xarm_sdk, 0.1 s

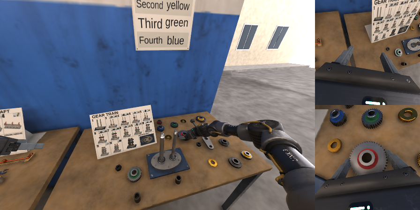R 716 -366 802, 60 35 -72, 50 -87 0, 102. L 511 411 1115, 58 -26 -77, -40 -92 0, 80. Base. Head -11 30. Camera 142 -19 1451, 85 -17 -50, -20 -98 0
right.set_servo_cartesian([716.2, -365.8, 801.5, -179.9, -43.5, 30.0])
right.set_gripper_position(789)
left.set_servo_cartesian([511.3, 411.1, 1115.0, 179.9, -39.7, -23.6])
left.set_gripper_position(618)
base.move(0.0, 0.0, 0.0)
head.move(-11.4, 29.9)

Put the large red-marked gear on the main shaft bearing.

right.set_servo_cartesian([711.7, -357.8, 831.3, -180.1, -44.2, 30.1])
right.set_gripper_position(641)
left.set_servo_cartesian([509.4, 412.2, 1115.9, 179.9, -39.9, -23.6])
